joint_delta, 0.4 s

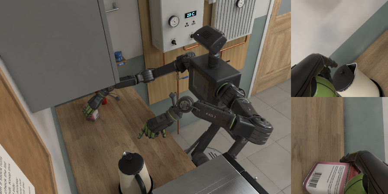R joints 62 28 -39 52 46 -49 -50, 745 -327 978, 45 -42 -79, 70 72 1, 96, tips 15 -12 123, 21 105 124, 4 106 125, -13 107 122, -28 104 102. L joints 128 65 -105 111 78 -62 43, 524 272 1220, 27 -3 -96, -95 14 -27, 72, tips 15 13 123, 15 -106 124, 6 -44 74, -10 -40 66, -22 -39 59. Torso joints 463. Base. Camera 735 930 2002, -23 -75 -62, -93 36 -9

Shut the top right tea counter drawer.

R499501500502499500501495t500507502i500493502m500494500r500494500l501500500 L500500500500500500500499t500500500i500500500m500500500r500500499l500500500 B500500500
